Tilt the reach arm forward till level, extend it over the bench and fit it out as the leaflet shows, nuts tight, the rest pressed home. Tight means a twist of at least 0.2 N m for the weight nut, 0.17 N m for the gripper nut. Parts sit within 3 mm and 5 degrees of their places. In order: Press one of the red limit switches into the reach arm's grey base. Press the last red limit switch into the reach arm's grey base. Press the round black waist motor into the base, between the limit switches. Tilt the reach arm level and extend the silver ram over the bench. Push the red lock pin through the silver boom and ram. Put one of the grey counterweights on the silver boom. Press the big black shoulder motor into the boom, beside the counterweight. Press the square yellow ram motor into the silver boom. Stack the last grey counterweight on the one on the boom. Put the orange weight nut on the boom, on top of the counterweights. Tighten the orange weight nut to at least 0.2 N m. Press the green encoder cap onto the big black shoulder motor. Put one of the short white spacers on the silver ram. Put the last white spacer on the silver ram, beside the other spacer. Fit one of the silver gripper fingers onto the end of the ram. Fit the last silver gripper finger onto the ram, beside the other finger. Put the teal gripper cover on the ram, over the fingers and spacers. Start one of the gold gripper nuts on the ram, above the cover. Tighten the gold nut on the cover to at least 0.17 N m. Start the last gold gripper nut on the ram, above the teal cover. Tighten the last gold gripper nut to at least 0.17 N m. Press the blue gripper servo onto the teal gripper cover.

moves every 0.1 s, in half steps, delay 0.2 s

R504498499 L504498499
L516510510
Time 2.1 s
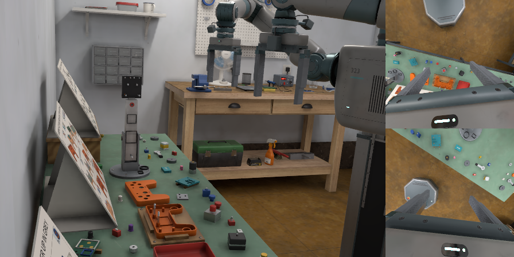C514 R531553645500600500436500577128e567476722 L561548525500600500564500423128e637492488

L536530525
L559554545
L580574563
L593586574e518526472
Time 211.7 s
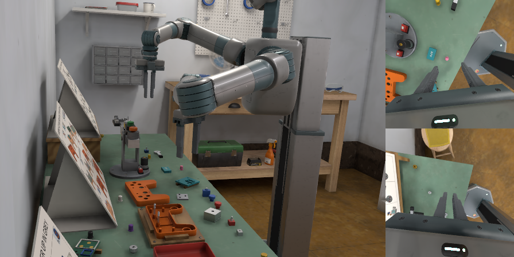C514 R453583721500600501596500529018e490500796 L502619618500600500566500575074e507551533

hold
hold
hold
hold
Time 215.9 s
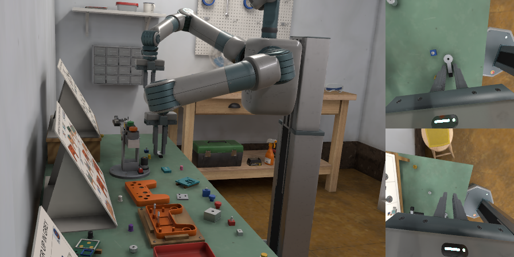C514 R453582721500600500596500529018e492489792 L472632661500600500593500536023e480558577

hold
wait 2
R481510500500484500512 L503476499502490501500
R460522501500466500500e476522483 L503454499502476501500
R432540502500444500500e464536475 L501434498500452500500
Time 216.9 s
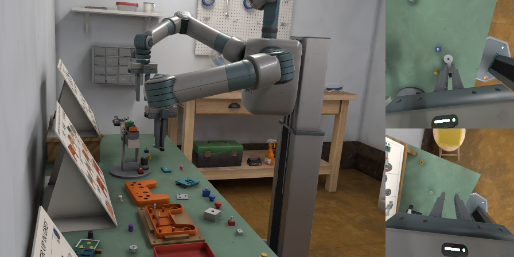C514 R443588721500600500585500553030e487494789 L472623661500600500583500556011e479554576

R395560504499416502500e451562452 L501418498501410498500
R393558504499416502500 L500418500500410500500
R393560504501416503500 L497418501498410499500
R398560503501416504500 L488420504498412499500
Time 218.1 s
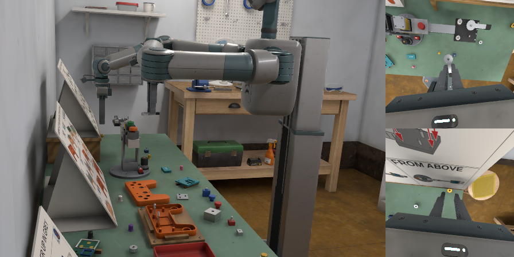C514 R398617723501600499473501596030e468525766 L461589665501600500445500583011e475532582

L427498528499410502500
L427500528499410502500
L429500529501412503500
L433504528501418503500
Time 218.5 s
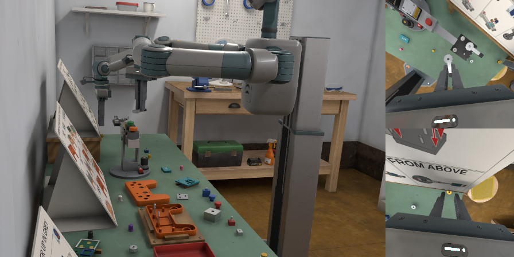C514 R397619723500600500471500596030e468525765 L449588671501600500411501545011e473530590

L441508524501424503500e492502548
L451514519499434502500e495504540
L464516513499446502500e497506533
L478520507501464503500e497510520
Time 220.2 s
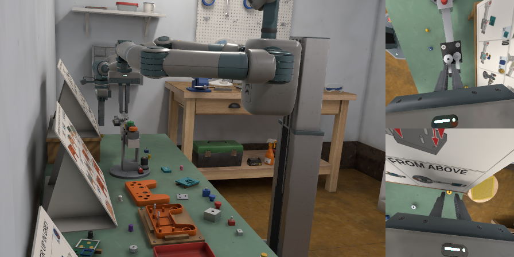C514 R398619723500600500471500596030e468525765 L431594678500600501404500471011e471532602

hold
L504502499
L506504500497500501500
L506506500
R503498499 L506506500
L504506499500500500500
L503508499
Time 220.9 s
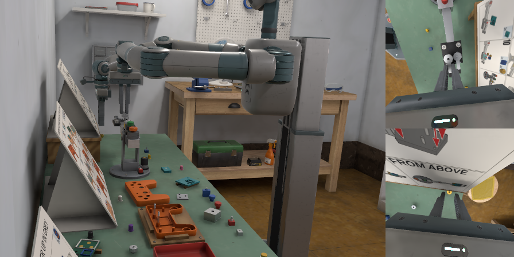C514 R397619723500600500471500596030e468525765 L432595678500600500404500471011e471532602

L503510499
L503510499
L503508499
L503502499
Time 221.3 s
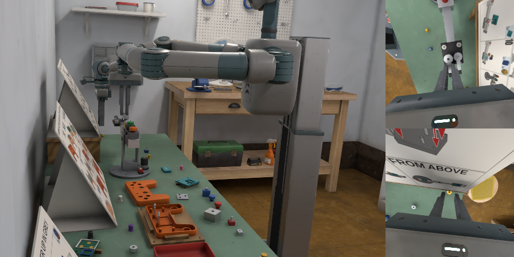C514 R397619723500600500471500596030e468525765 L432596678500600500404500471011e471533602

hold
hold
L503502499
L503506499
L503510499
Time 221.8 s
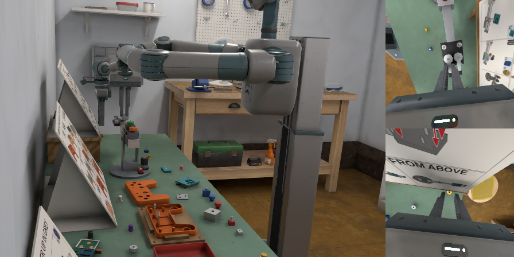C514 R397619723500600500471500596030e468525765 L432597678500600500404500471011e472534602

L503510499
hold
hold
L503500499
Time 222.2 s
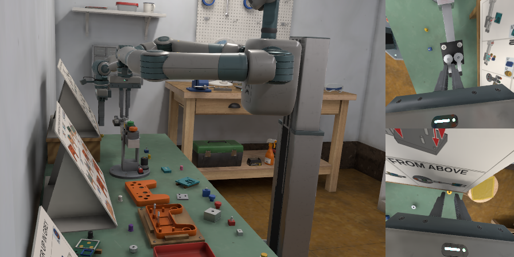C514 R397619723500600500471500596030e468525765 L432599678500600500404500471011e472535602

L503498499
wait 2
L503498499502500501510
L503498499502500501507
hold
L503498497500500500500
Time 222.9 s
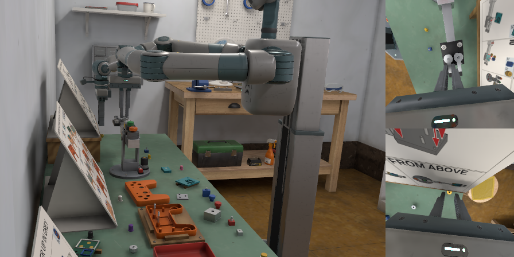C514 R397619723500600500471500596030e468525765 L432599678500600500404500471013e472535602

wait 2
L504468495500502500500
L508440488500510500500
L532434456500532500500
L560450417500554500500
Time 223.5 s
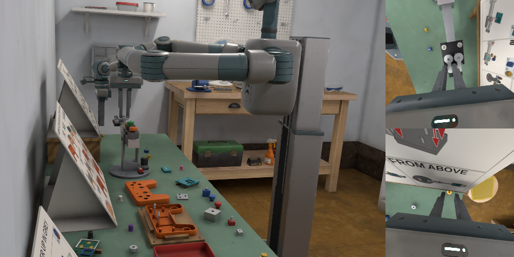C514 R397619723500600500471500596030e468525765 L432598678500600500404500471018e472535602

L582472389500570500500e522492372
L591484375500578500500e531498360
L594494372498580499500e539502361
L596498372499582497500
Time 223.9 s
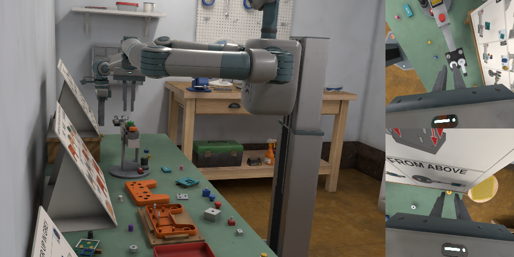C514 R397619723500600500471500596030e468525765 L440589667499600500400499496018e473531589

L596500372499582497500
L597500370499582497500
L595500370499580497500
L594500372499580497500
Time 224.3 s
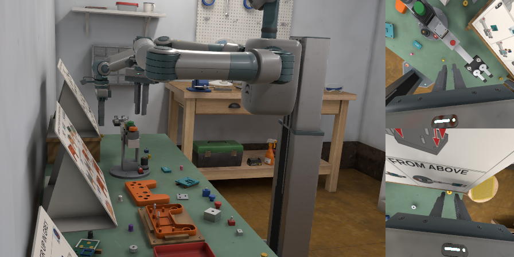C514 R398619723500600500471500596030e468525765 L455589646499600500409499542018e481531565

L596500372499582497500
L596500372499582497500e603502379
L596500372499582497500
L596500372498582499500
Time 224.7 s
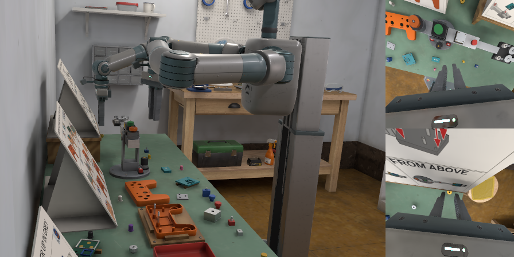C514 R398619723500600500471500596030e468525765 L471589625499600501438499579018e495533544

L596502374498582499500
L595504376498580499500
L590520379499580497500
L585546387499580497500
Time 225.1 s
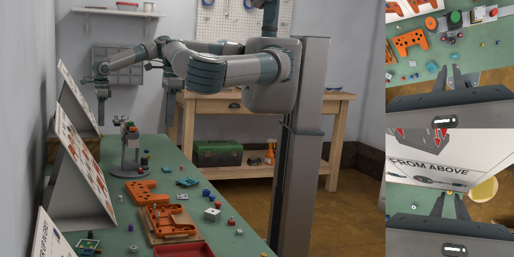C514 R398619723500600500471500596030e467525765 L486589603499600501481499598018e515533524

L566582413499580497500
L545610441498578499500
L525620470498572499500
L512612489498562499500
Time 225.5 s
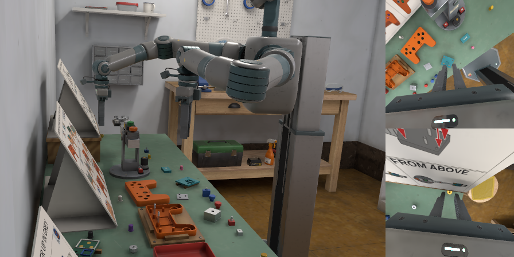C514 R398619723500600500471500596030e467525765 L500596584500600501528499596018e542535510

L505586498499546502500
L504560501499530502500
L501532503
hold
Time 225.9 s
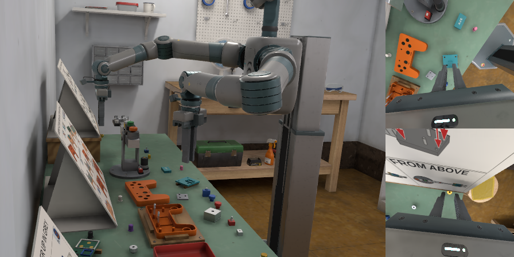C514 R397619723500600500471500596030e467525765 L503615580501600500561500579018e548542509

L501502503500502500500
hold
hold
hold
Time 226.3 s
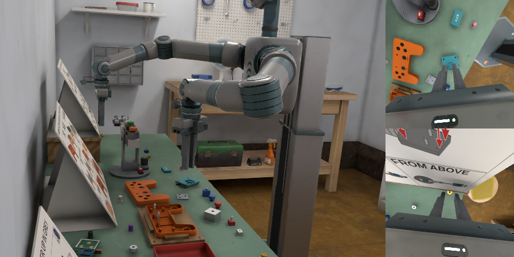C514 R398619723500600500471500596030e467525765 L503619580500600500566500575018e548544509

hold
hold
L501498504
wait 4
L502498501500500500540
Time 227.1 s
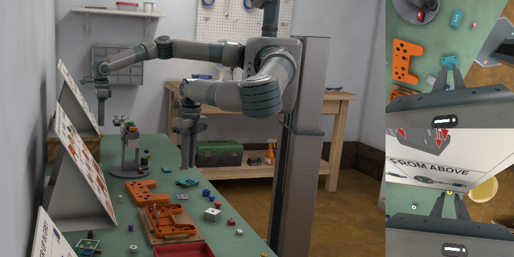C514 R398619723500600500471500596030e467525765 L503619581500600500566500575018e548544509

L502498501500500500540
L502498501500500500540
L501498503500500500523
hold
hold
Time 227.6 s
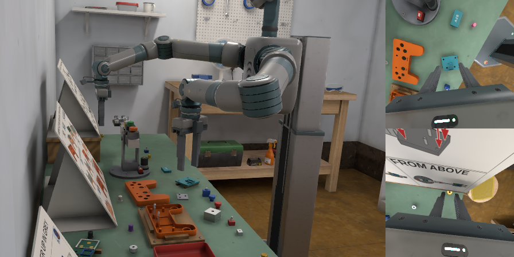C514 R398619723500600500471500596030e467525765 L503619581500600500566500575060e548544509

L502506501
L504522501
L506542502
L505556504
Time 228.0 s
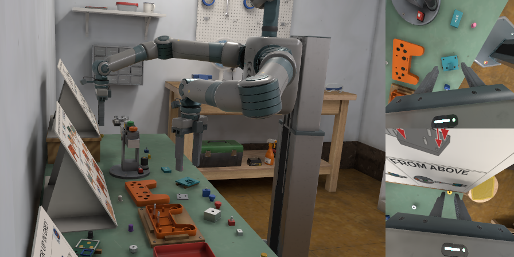C514 R398619723500600500471500596030e467525765 L503619581500600500566500575074e547544509

L503558503
L503548503
L502532501
L502516501499500502500
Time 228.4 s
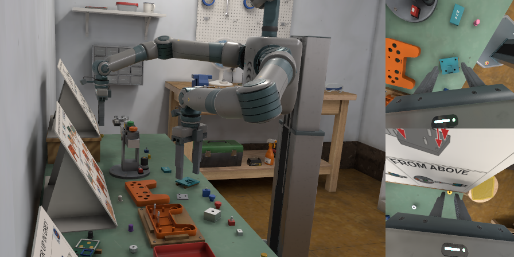C514 R398619723500600500471500596030e467525765 L503628581500600500566500575074e547547510

hold
hold
hold
L502498501500500500460
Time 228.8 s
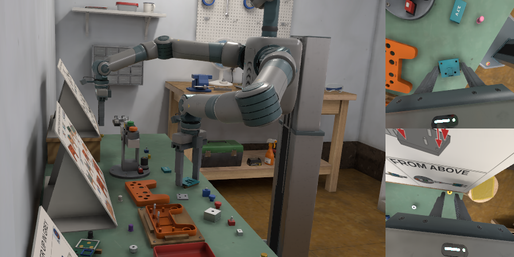C514 R398619723500600500471500596030e467525765 L503632581500600500566500575074e547549510

L501498503500500500460
L501498503500500500460
L501498503500500500490
L502498501500500500490
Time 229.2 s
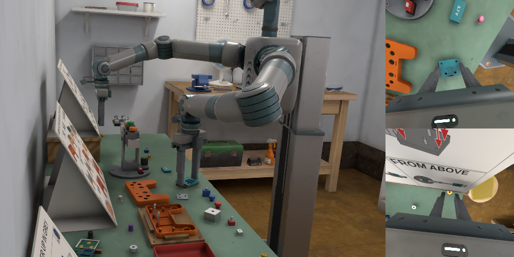C514 R398619723500600500471500596030e467525765 L503632581500600500566500575061e547549510

L502498501500500500490
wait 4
L502466501500490500500
L502430501500476500500
L499386502500456500500
L501360503500438500500
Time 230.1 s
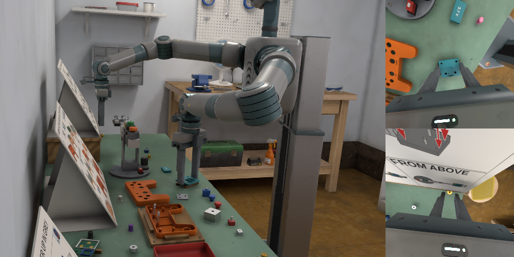C514 R397619723500600500471500596030e467525765 L503630581500600500564500577061e547549510

L498346506500426500500
L494344513500420500500
L473356535499418497500e425452521
L451378564499418497500e382460542
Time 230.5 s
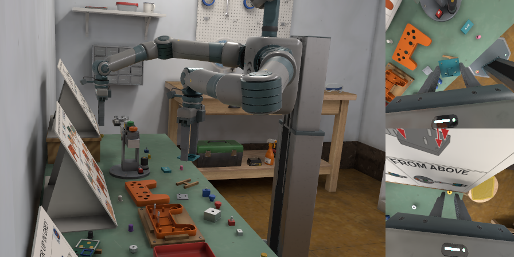C514 R398619723500600500471500596030e467525765 L503607581499600501533500594061e548541508

L427416591499418497500e345474570
L409452613501418498500e334490589
L401478623500420500500e339498601
L398490626499420502500e351502608
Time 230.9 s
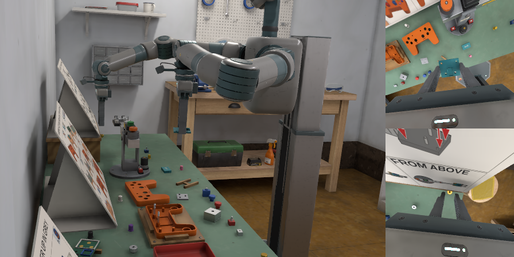C514 R398619723500600500471500596030e467525765 L494588592500600500486500599061e532534514

L398496626499418502500e366500613
L398498626501418503500e380500617
L397500628501418503500
L398500626501418503500
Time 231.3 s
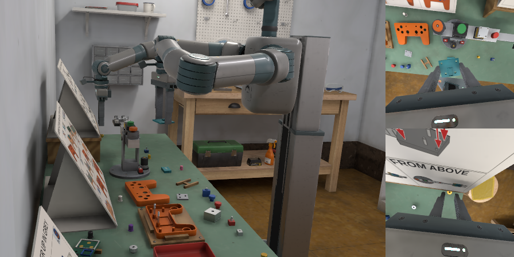C514 R398619723500600500471500596030e467525765 L476586612501600500442501582061e506534531

L396498625501418504500
L396498625501418504500
L396500625501418504500
L397500623501418503500
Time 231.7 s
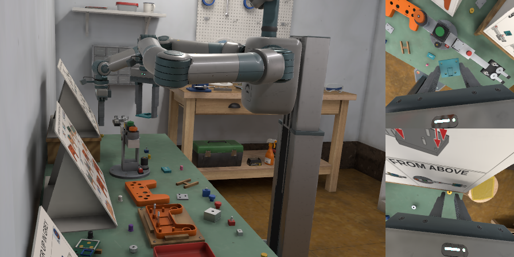C514 R397619723500600500471500596030e468525765 L459587633501600500411501546061e489533552

L401502616501422503500
L408504608501428503500
L422510592501438504500e468494614
L438518572501448504500
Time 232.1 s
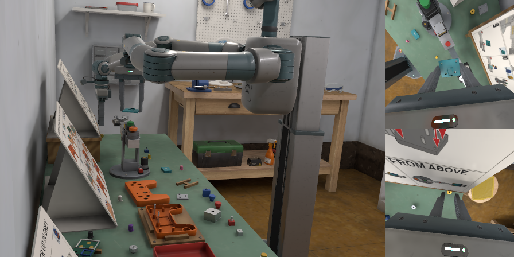C514 R397619723500600500471500596030e468525765 L442587654501600500400501501061e477533575

L460526543501466504500
L478528520501480503500
L492522504
hold
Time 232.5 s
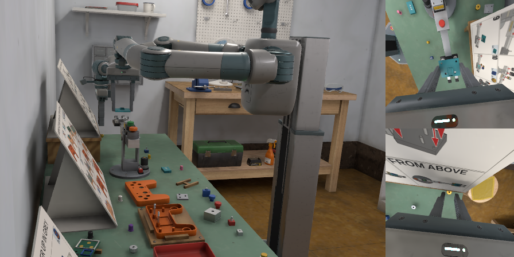C514 R397619723500600500471500596030e468525765 L432590666500600500404500473061e473532591

hold
hold
hold
L503498499
hold
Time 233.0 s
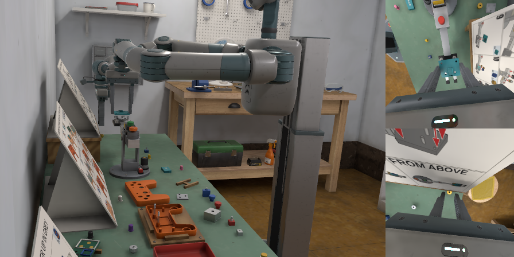C514 R397619723500600500471500596030e468525765 L431592666500600500404500471061e473534592

L503498497
hold
hold
L503498497
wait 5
L505502498
L508504496498500499500
L508506496
L505506498
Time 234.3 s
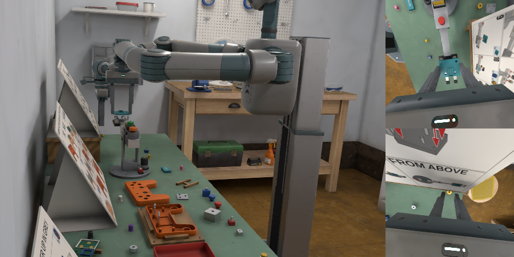C514 R397619723500600500471500596030e468525765 L431593666500600500404500471061e473534592

L503508499
L503508499
L503510499
L503510497
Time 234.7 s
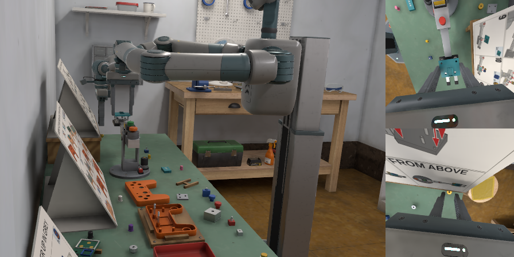C514 R397619723500600500471500596030e468525765 L432594666500600499404500471061e473535592

L503508497
hold
hold
hold
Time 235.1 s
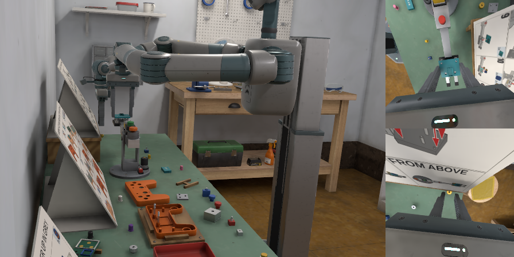C514 R397619723500600500471500596030e468525765 L432596666500600499404500471061e473536592

L503506499
L503514499
L503516499
L503514499
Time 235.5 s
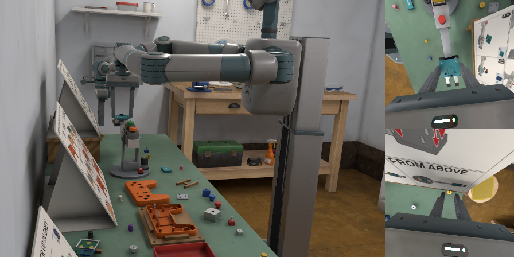C514 R397619723500600500471500596030e468525765 L432597666500600499404500471061e473536592

hold
hold
L503502499
L503500499
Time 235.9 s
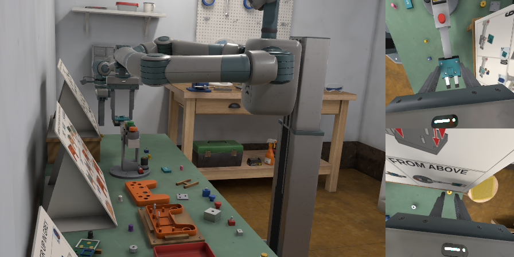C514 R398619723500600500471500596030e468525765 L432598666500600499404500471061e473538592

hold
hold
L503498499502500501510
hold
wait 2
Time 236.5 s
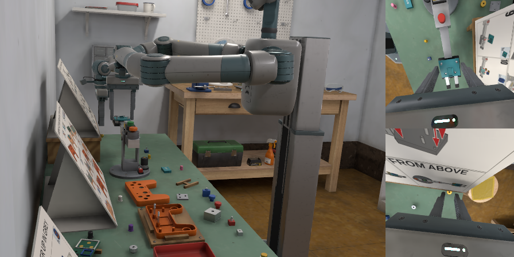C514 R397619723500600500471500596030e468525765 L432599666500600499404500471071e473538592

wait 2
L502470494499498502500
L503444486499492502500
L503436453500468500500
L507450418500442500500
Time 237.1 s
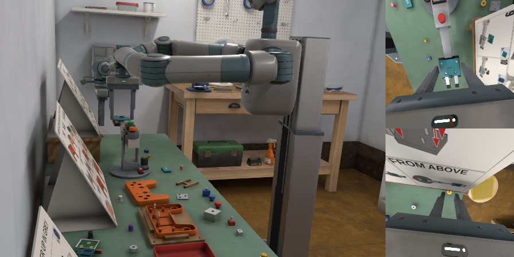C514 R397619723500600500471500596030e468525765 L432598666500600500404500471071e473538592

L508464389500422500500e522484410
L510470377500414500500
L510470377501412498500
L510470377501410498500
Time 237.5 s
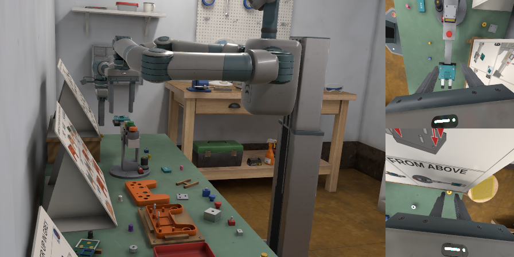C514 R398619723500600500471500596030e468525765 L432589655499600499416499446071e475533582

L509472381500410500500
L505478386500410500500
L498490396500412500500
L489504409500412500500e528500448
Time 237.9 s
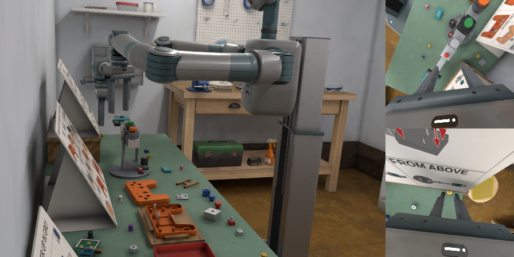C514 R397619723500600500471500596030e468526765 L434584634500600500454500411071e481532565

L479522425500412500500
L472538440500412500500
L465552454500412500500
L458564462500410500500
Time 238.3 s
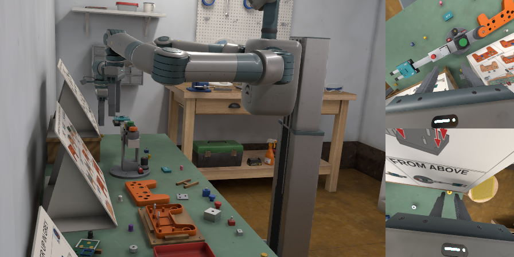C514 R398619723500600500471500596030e468525765 L432584618500600500504500400071e487532555

L452570469500410500500
L448576472500412500500
L440584471499416502500
L434592471499422502500e483542538
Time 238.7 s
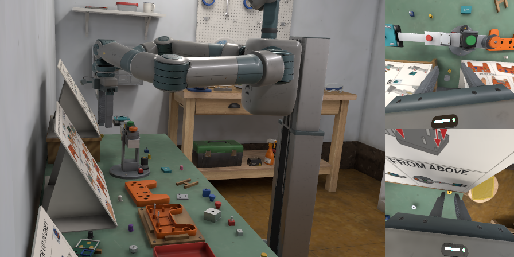C514 R397619723500600500471500596030e468525765 L425594611500600500554500416071e488537554

L428590475499444502500
L431580481499468502500
L445562488
L464544494
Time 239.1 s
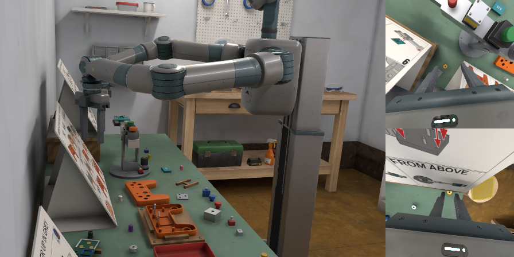C514 R397619723500600500471500596030e468525765 L414609606501600500585499448071e485544559

L482524496
hold
L501502498499500502500
hold
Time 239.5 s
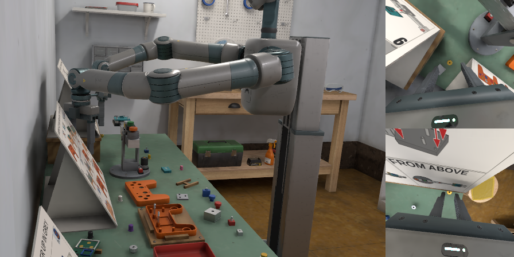C514 R397619723500600500471500596030e468525765 L406618605501600500588500453071e482548566

hold
L502498501500500500460
L502498501500500500460
L502498501500500500461
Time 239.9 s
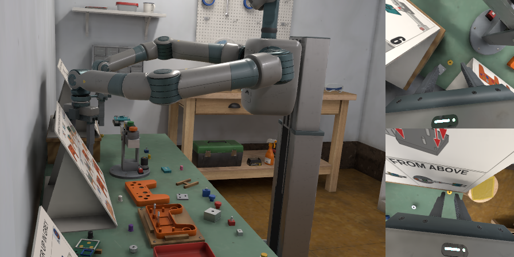C514 R397619723500600500471500596030e468525765 L406619604500600500588500453071e482548566

hold
L502500501
L504514499
L507530498
L507550498
